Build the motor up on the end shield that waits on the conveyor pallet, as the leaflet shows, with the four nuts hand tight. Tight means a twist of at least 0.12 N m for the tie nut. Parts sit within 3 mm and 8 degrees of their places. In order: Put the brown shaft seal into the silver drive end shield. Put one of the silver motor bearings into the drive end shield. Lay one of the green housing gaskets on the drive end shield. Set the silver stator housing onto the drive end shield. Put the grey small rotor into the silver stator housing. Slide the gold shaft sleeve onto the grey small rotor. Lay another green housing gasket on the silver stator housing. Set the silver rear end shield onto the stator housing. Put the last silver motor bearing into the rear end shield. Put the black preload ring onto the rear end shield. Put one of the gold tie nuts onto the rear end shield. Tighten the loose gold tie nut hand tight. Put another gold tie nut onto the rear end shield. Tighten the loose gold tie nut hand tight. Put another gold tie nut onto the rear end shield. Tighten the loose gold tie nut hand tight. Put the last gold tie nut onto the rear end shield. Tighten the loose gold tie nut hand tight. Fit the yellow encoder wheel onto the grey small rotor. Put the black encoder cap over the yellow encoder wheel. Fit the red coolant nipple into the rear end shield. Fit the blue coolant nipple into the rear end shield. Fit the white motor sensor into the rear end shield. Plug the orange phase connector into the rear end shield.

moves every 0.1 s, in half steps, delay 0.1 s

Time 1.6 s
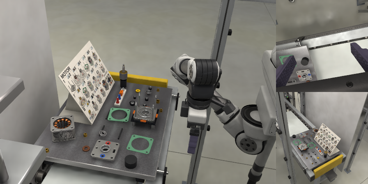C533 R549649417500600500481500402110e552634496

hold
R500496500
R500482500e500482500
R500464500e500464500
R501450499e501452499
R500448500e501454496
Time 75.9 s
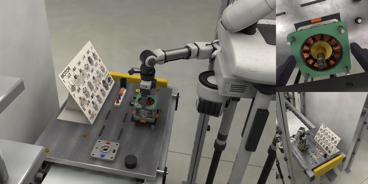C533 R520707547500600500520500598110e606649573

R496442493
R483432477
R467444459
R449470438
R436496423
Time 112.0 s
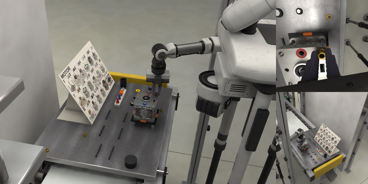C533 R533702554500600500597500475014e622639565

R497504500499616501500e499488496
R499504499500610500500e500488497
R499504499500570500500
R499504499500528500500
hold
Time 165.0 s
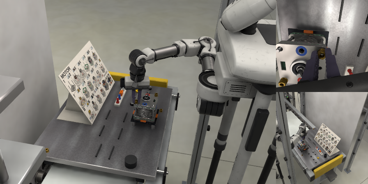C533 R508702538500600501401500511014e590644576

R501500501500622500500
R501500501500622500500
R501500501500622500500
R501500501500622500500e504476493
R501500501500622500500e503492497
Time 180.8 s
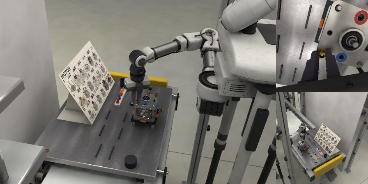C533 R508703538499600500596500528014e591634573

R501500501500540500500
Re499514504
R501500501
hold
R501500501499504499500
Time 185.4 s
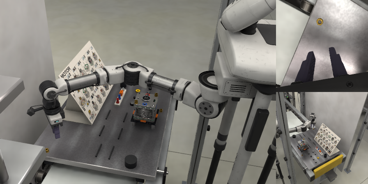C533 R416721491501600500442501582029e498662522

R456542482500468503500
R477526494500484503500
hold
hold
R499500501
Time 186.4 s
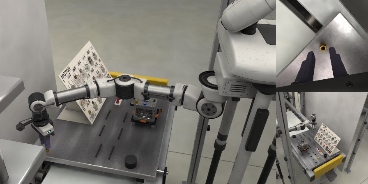C533 R409730488501600500433500574029e495666514

R499530504499524501500
R499532501499514501500
R500530500500506500500
R500520497
hold
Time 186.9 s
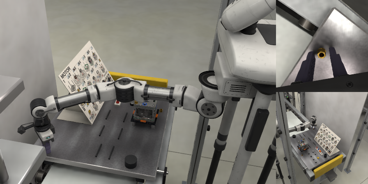C533 R408738488500600500442500582029e495670513

hold
hold
R501498501501500501471
R500498503
R500498503500500500500
hold
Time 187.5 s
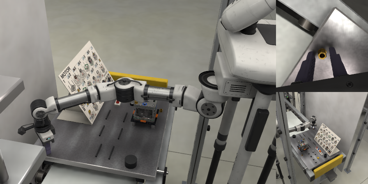C533 R409738489500600500442499582029e495670514

hold
hold
hold
hold
R503472506500496500500
R511444511500492500500
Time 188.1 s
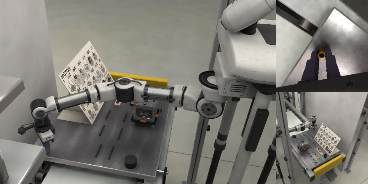C533 R409737489500600500442500581014e495669514

R533428527500480500500
R557430539500464500500
R572436552500454500500
R581444555499450499500
R585450559500448497500
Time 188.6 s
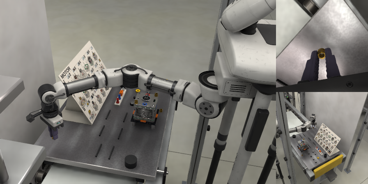C533 R421720498499600501422498563014e506659537

R588452562500446497500
R590456563500446497500
R590458563500446497500
R590464563500444497500
R590466563500444497500
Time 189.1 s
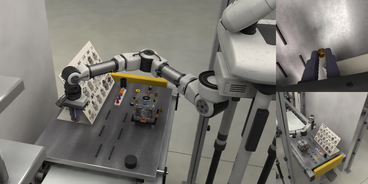C533 R441709512499600501403499524014e521653555

R591470562500444497500e589498560
R591470562500444500500
R592472560500442500500
R592472560500442497500
R591474562500442497500
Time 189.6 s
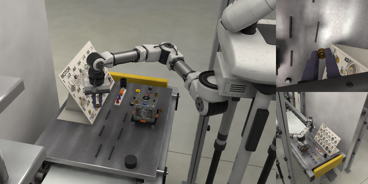C533 R465701528499600501403499474014e545651570

R591476562500442497500
R591478562500442497500
R591480562501442499500e609482515
R592486563500442500500e613482508
R594492564499442499500e615498503
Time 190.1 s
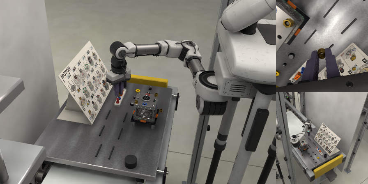C533 R491694545499600501433500426014e578649577

R588502562499446499500e609492495
R580512556501450499500e598492489
R558524541501464499500
R533532524500480500500
R513524510500492500500
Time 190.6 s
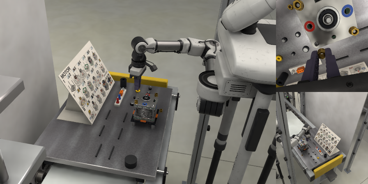C533 R510696558499600501467500405014e598650576

hold
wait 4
R499500501
hold
hold
hold
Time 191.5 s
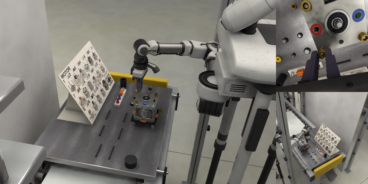C533 R511699559499600500471500404014e600652575

R500504500
R500510500500500497500
R501514499
R501512499500500500500
R500508500
hold
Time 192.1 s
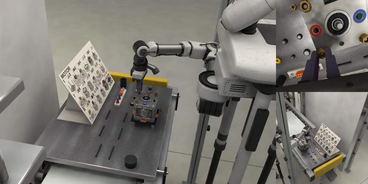C533 R512701559500600500471500404014e600653576

hold
R500502503500546500500
R500502503500594500500
R499502501500616500500
R499502501500618500500
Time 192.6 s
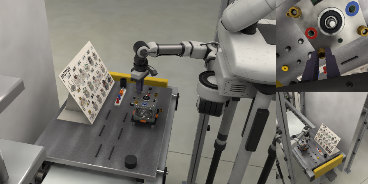C533 R512702559500600500442500418014e600652575

R499502501500618500500
R499502501500618500500
R499502501500618500500
R499502501500618500500
R499502501500618500500
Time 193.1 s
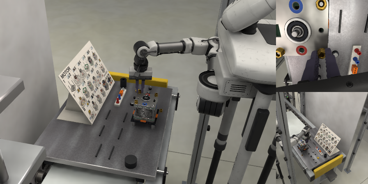C533 R512702559500600500402500520014e601643574

R499502501501618501500
R499502501501618501500
R497502500500618500500
R496502501500618500500e497480494
R496502501501618501500e499496499
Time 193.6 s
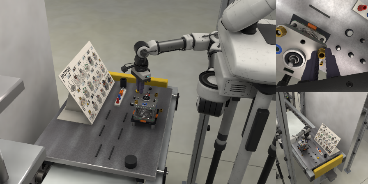C533 R512702559500600500459501591014e601636572

R497502503501618501500
R497502503500618500500e499496499
R497502503500618500500e499504501
R497502503501618501500e499496499
R497502503503618500500e500506503
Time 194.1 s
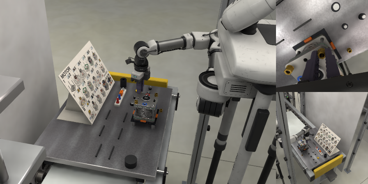C533 R513702559500600499558501581014e601635571

R497502503501618499500
R499502504500618500500e497502500
R499502504501618501500e499506501
R499502504501618501500
R499502504500618500500e499496499
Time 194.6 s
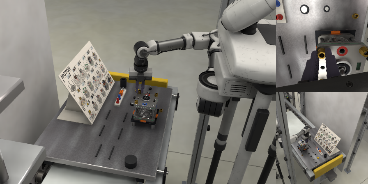C533 R512702558500600499599500490014e601635571

R499502504501620499500e497506503
R499502504501612499500
R500502503500572500500
hold
hold
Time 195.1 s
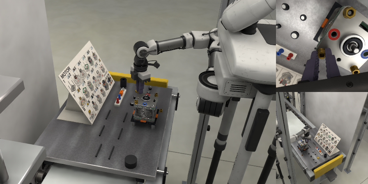C533 R512702559500600500550500413014e601633571

hold
R500502503500502500515
R500502503501502499511
hold
R500502503500500500500
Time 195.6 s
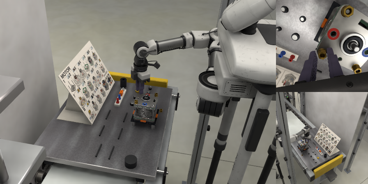C533 R512702559500600500549500413029e601633571

R500500500499474501500
R500498500500428500500
R500500500500392500500
R500500500500380500500
R500500500500380500500e503538511
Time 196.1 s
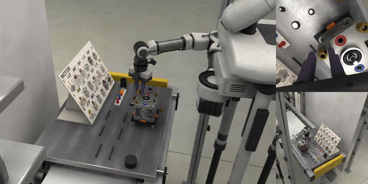C533 R512702559500600500592500461025e601639572

R500500500500380500500
R500502500500378500500
R500500500500378500500
R500500500500380500500
R500500500500380500500
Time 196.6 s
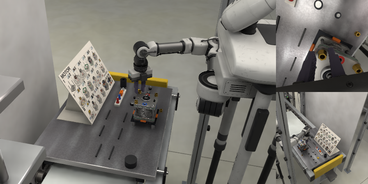C533 R512702559500600500583500555025e601646574

R500500500500380500500e499536507
R500500500500380500500
R500500500500378500500
R500498500500378500500
R500498500500380500500
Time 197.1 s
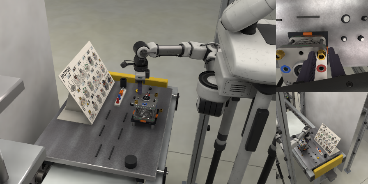C533 R512702559501600500479500598025e600654576

R500500500500380500500
R500500500500380500500e500502500
R500500500500378500500e504488499
R500500500500378500500
R500498500500380500500
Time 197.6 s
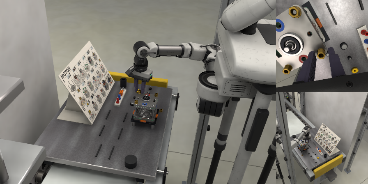C533 R512702560500600501404500526025e600656576

R500500500500380500500e499512501
R500500500500380500500e503482497
R501500499500378500500
R501500499500378500500
R499500499500406500500
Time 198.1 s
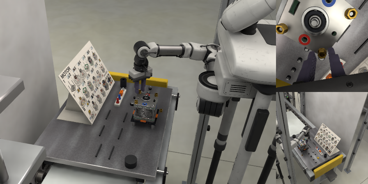C533 R512702559499600500424500434025e600655576

R500500500501452499500
R500500500
hold
hold
R500500500500500500475
hold
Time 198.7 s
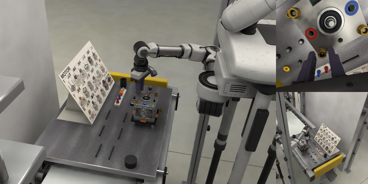C533 R512702559500600501449501414025e600657576

hold
hold
hold
hold
R500500500500526500500
R500500500500572500500
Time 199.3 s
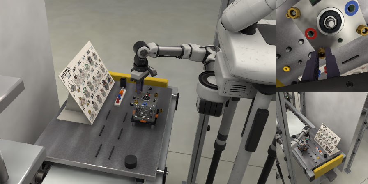C533 R512702559500600501444501417014e600657576

R500500500499608501500
R500500500499620501500
R500500500500620500500
R500500500500620500500
R500500500500620500500
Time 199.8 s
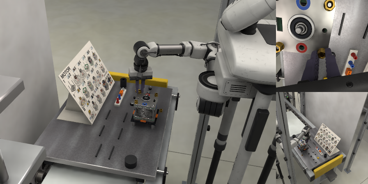C533 R512702559500600501400500495014e600652575

R499500501500622500500
R499500501500622500500
R499500501500620500500
R499500501501620501500
R497500503501622501500
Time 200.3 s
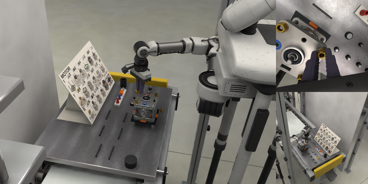C533 R512702559501600500449501586014e601645574

R497500503501622501500
R497500503501620501500
R497500503500620500500
R497500503500620500500e499484496
R497500503503622500500e500496500
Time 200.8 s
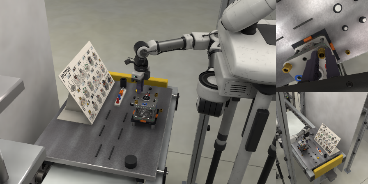C533 R512702559500600499553501585014e601636571

R497500503503622500500
R497500503501620501500e497502500
R497500503500620500500e500500500
R499500504500622500500e499504501
R499500504503622500500e499504501
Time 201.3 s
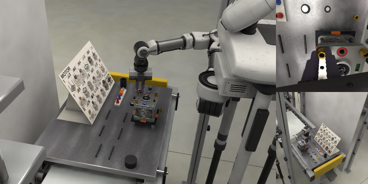C533 R512702558500600499598500481014e601635571

R499500504501620499500
R499500504500620500500
R499500504500596500500
R500500503501548499500
R500500503503514500500
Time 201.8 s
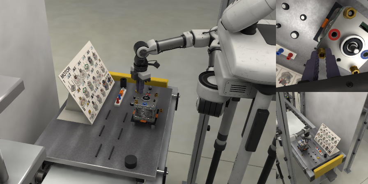C533 R512702559500600499550500413014e601630569

hold
hold
R500500503500498500500
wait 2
R500500503500498500514
R500500503500498500511
hold
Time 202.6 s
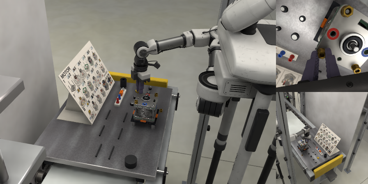C533 R512702559500600499549500413015e601630569

hold
R500500500501474499500
R500500500500428500500e501532513
R500500500500392500500
R500500500500380500500
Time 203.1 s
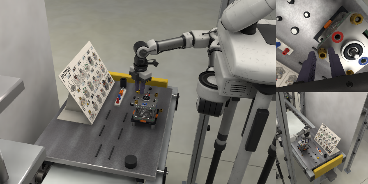C533 R512702559500600500582500442025e601635571

R501500499500380500500
R500500500500380500500
R500500500500380500500
R499500501500378500500
R499500501500378500500
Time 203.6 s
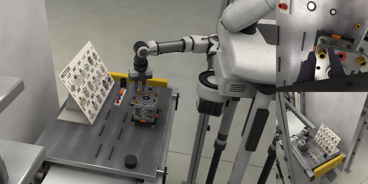C533 R512702559500600500593500536025e601642573

R500500500500380500500e497538509
R500500500500380500500
R500500500500380500500
R500500500500380500500
R500500500500378500500
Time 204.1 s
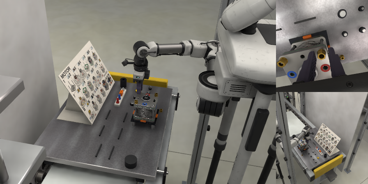C533 R512702559501600500501500600025e600651575

R499500499500378500500
R500500500500380500500
R500502500500380500500
R500502500500380500500e499514501
R500500500500378500500e501490499
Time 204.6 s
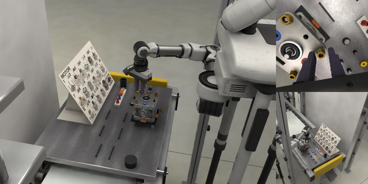C533 R512702559500600501412500547025e600657576

R500500500500378500500
R501500499500380500500
R500500500499380499500
R500500500500380500500e501490499
R500500500500378500500e503478497
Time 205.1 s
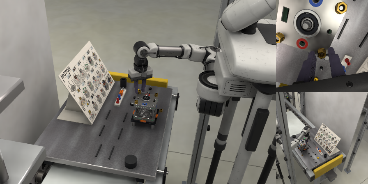C533 R511702559500600500418500443025e600657576

R501500499500404500500
R500500500500452500500
hold
hold
hold
R500500500500500500475
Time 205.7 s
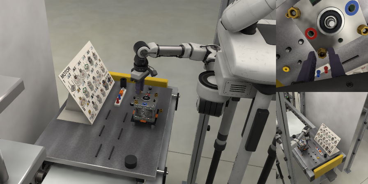C533 R512702559500600500449500414025e600656576

hold
hold
hold
hold
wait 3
R500500500500526500500
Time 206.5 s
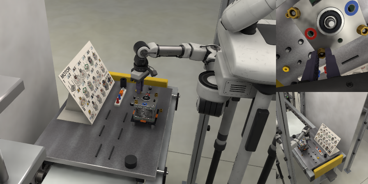C533 R512702559500600500449500414014e600656576

R500500500500572500500
R501500501500606500500
R500500500500618500500
R500500500500622500500
R500500500500622500500
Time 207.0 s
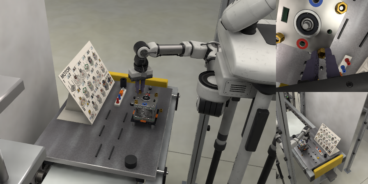C533 R512702559500600500401500484014e601651575

R499500501500620500500
R499500501500620500500
R497500500500622500500
R497500500500622500500
R497500500500620500500
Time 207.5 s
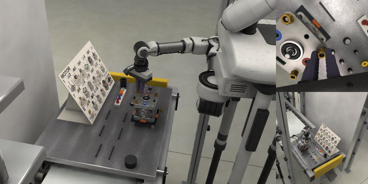C533 R512702559501600500440500580014e601643573

R497502500501620501500
R496502501501622501500
R496502501501622501500
R496502501500622500500e501492499
R496502501501620501500e499504501
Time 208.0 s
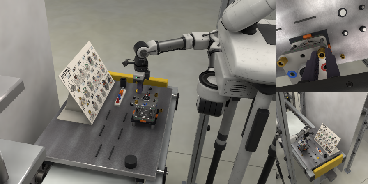C533 R513702559501600500534500594014e601635571

R497502503501620501500e499496499
R497502503501620501500e499504501
R497502503500622500500
R497500503500622500500e499504501
R497500503501622501500e499506501
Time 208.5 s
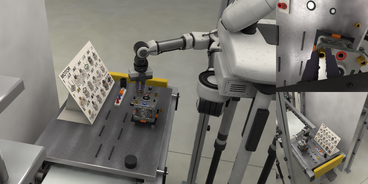C533 R512702558500600499600500503014e601635571

R499500504501620501500
R499500504500620500500
R499500504501622499500e497490497
R499500504501596499500e499510504
R500500503500548500500
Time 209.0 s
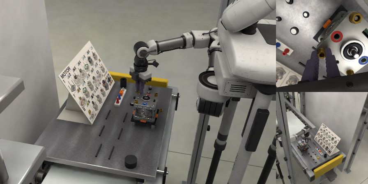C533 R512702559500600500559500419014e601633570

hold
hold
R500500503501500499515
R500500503501500499511
hold
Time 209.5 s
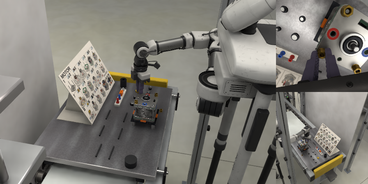C533 R512702559500600500548500413014e601634571

hold
hold
hold
R500500500500492500500
R500500500500450500500
